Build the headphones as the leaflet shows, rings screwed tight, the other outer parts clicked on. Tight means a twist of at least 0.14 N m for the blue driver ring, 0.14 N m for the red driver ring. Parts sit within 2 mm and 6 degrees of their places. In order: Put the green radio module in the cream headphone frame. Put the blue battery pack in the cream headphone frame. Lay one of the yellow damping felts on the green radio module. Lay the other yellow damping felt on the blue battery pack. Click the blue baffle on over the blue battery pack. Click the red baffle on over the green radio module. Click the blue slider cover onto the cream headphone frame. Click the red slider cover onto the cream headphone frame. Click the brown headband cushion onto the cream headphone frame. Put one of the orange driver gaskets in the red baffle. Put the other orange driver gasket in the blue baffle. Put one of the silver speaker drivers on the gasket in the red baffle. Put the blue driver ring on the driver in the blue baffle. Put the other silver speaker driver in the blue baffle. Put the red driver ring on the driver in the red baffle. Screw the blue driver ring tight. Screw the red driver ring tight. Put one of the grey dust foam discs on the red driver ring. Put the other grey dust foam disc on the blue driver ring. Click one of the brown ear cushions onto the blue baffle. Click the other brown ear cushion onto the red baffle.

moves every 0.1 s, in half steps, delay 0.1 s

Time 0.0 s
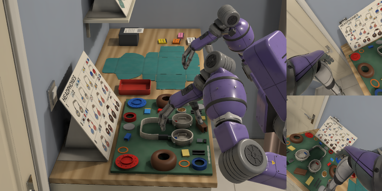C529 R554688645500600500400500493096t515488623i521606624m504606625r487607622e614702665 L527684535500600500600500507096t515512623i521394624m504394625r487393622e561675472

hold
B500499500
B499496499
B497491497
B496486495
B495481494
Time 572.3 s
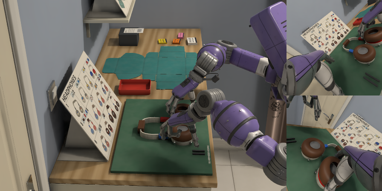C529 R536732630497600499407497464087t515495625i523598626m506597627r489544555e589701707 L529719562499600501589502454096t515513623i524395625m506394625r490459566e597697496

R500506500
R500504500
hold
hold
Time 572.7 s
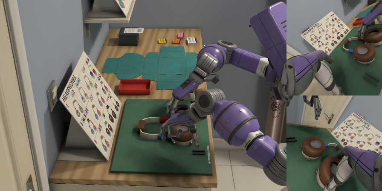C529 R536733630497600499407497464087t515495625i523597626m506597627r489544555e589702707 L529719562499600501589502454096t515513623i524395625m506394625r490459566e597697496

hold
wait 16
Ri499491501
hold
hold
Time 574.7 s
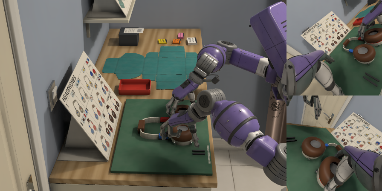C529 R536733630497600499407497464087t515495625i523597626m506597627r489544555e589702707 L529719562499600501589502454096t515513623i524395625m506394625r490459566e597697496

hold
R501500502
R501502502
R501502502501500502500
R499502503
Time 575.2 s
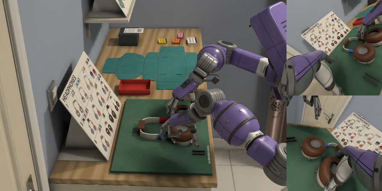C529 R536733630497600499407497464087t515495625i523597626m506597627r489544555e589702708 L529719562499600501589502454096t515513623i524395625m506394625r490459566e597697496

R501502502
R501504502
R500504500
hold
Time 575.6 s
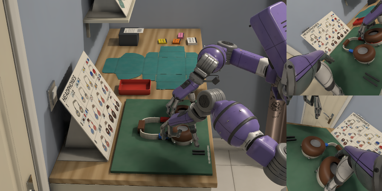C529 R536734630496600499407496464087t515495625i523597626m506597627r489544555e589702708 L529719562499600501589502454096t515513623i524395625m506394625r490459566e597697496

R499502498
hold
R500502500
R500502500
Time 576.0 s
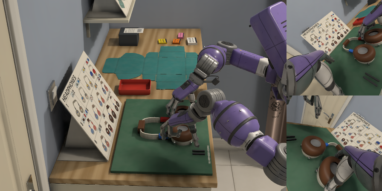C529 R536734630496600499407496464087t515495625i523597626m506597627r489544555e589703708 L529719562499600501589502454096t515513623i524395625m506394625r490459566e597697496

hold
R500502500
R500504500
hold
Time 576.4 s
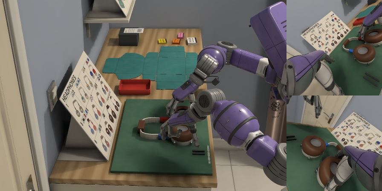C529 R536735630496600499407496464087t515495625i523597626m506597627r489544555e589703708 L529719562499600501589502454096t515513623i524395625m506394625r490459566e597697496

R501502502
R501502502
hold
R500502500
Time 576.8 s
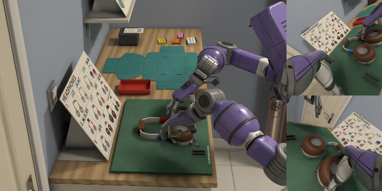C529 R536735630496600499407496464087t515494625i523597626m506597627r489544555e589703708 L529719562499600501589502454096t515513623i524395625m506394625r490459566e597697496

R500502500
R500504500
R500504500
R500504500
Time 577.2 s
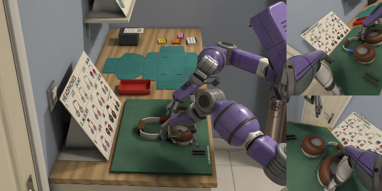C529 R536736630496600499407496464087t515494625i523597626m506597627r489544555e589704708 L529719562499600501589502454096t515513623i524395625m506394625r490459566e597697496

hold
hold
Rt499514502m501493499
hold
hold
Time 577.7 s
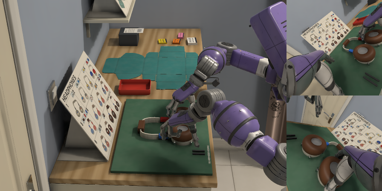C529 R536736630496600499407496464087t515494625i523597626m507597626r489544555e589704708 L529719562499600501589502454096t515513623i524395625m506394625r490459566e597697496

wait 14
Rt498514502i500492501m500493500
hold
hold
hold
hold
hold
hold
hold
hold
hold
R500502500
hold
R500504500
hold
R498506501e504496505
hold
R498508501
hold
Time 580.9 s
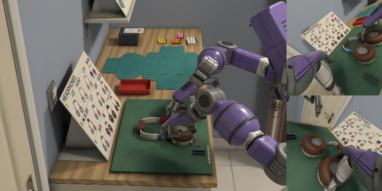C529 R536736630496600499407496464087t515494625i523597626m506597626r489544555e589703708 L529719562498600501589502454096t515513623i524395625m506394625r490459566e597696496

L498500501
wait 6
R500506500t500514503m499494501
R500504500
R500502500
hold
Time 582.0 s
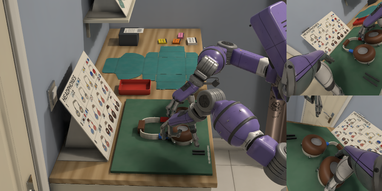C529 R536736630496600499407496464089t515493624i523597626m506597626r489544555e589703708 L529719562499600501589502454096t515513623i524395625m506394625r490459566e597696496

R498500501
hold
R498500501
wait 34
Rt499515503m501493500
hold
hold
R500500500
hold
hold
hold
hold
hold
hold
hold
hold
hold
hold
hold
hold
hold
hold
hold
R500498500
hold
R500496500
R500494500
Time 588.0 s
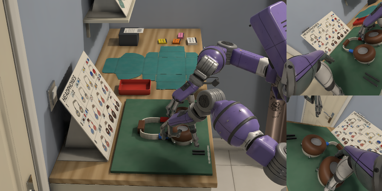C529 R536736630497600499407496464089t515493625i523597626m507597626r489544555e589703708 L529719562499600501589502454096t515513623i524395625m506394625r490459566e597696496

hold
hold
Rt501515503m499493500
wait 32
R500500500
hold
R502502499
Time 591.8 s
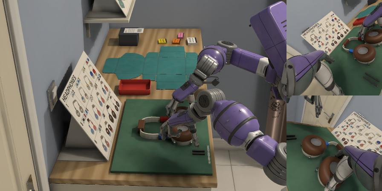C529 R536735630496600499407496464089t515493625i523597626m506597626r489544555e589702708 L529719562499600501589502454096t515513623i524395625m506394625r490459566e597696496

R502502499
hold
R500500500
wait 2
Rt502513503i499493502m500494500
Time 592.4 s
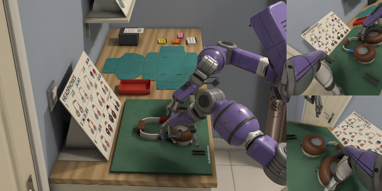C529 R536736630496600499407496464089t515493625i523598626m506597626r489544555e589703708 L529719562499600501589502454096t515513623i524395625m506394625r490459566e597696496

Rt501506502i500497501m500497500
Rt500499500i500500499m500501500
Ri500501500
Rt500498499i500502500m500502500
Ri500502500m500502500
Rt500498499i500502499m500504500
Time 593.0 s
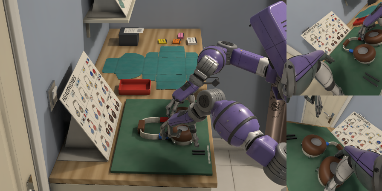C529 R536736630496600499407496464093t515492624i523600626m506599626r489544555e589703708 L529719562499600501589502454096t515513623i524395625m506394625r490459566e597696496

Rm500503500
Rt500498500i500504499m500504500r500498504
Rt500498500i500504499m500503499r500499505
Rm500503499r501499505
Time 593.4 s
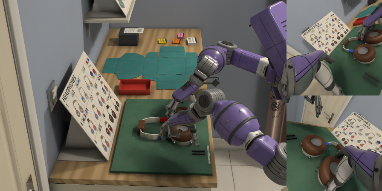C529 R536736630496600499407496464096t515489623i523604625m506604626r489542557e589703708 L529719562499600501589502454096t515513623i524395625m506394625r490459566e597696496

Rr501499506
hold
Ri500501500m500501500r500499504
Rr500499502
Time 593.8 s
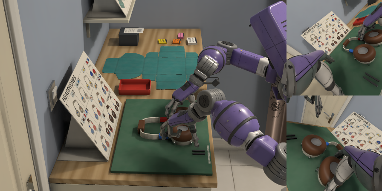C529 R536736630496600499407496464096t515488623i523605624m506606625r490541564e589703708 L529719562499600501589502454096t515513623i524395625m506394625r490459566e597696496

R500492500r500499502
R500478500
R499466498
R497458499
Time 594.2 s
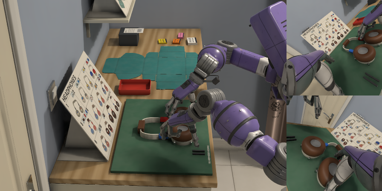C529 R536733630496600499407496464096t515488623i523606624m506606626r490540566e589702708 L529719562499600501589502454096t515513623i524395625m506394625r490459566e597696496

R497450505
R497448516500498500500
R492458532500496500500
R486476551499494498500
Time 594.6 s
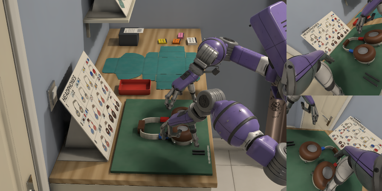C529 R535723632496600499407496463096t515488623i523606624m506606626r490540566e589698708 L529719562499600501589502454096t515513623i524395625m506394625r490459566e597696496

R483488563499492498500e529502530
R482494565500492500500
R484494565500492500500
R485496562499492498500
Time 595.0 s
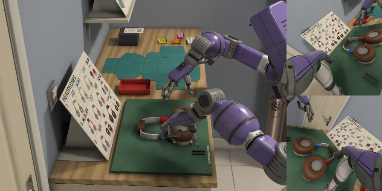C529 R532720645497600499409496458096t515488623i523606624m506606626r490540566e595698713 L529719562499600501589502454096t515513623i524395625m506394625r490459566e597696496

R486494559500494500500
R487494557502494499500
R488494553502494499500
R489496548500494500500
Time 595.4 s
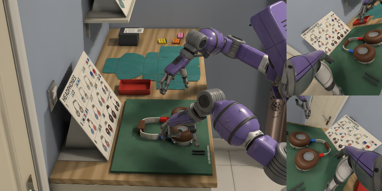C529 R529719657497600499412497454096t515488623i523606624m506606626r490540566e600700718 L529719562499600501589502454096t515513623i524395625m506394625r490459566e597696496

R491498541499496498500
R492498532500496500500
R494498521e506496506
hold
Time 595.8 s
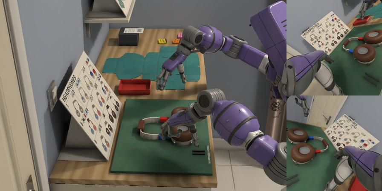C529 R527718665498600498413497451096t515488623i523606624m506606626r490540566e602701720 L529719562499600501589502454096t515513623i524395625m506394625r490459566e597696496

hold
hold
hold
hold
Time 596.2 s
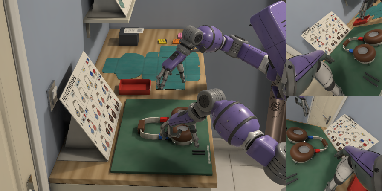C529 R527718666498600498413497451096t515488623i523606624m506606626r490540566e603700720 L529719562499600501589502454096t515513623i524395625m506394625r490459566e597696496

hold
hold
hold
hold
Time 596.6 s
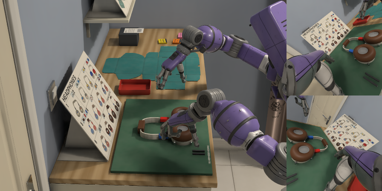C529 R527718666498600499413497451096t515488623i523606624m506606626r490540566e603700720 L529719562499600501589502454096t515513623i524395625m506394625r490459566e597696496

hold
hold
hold
hold
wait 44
done
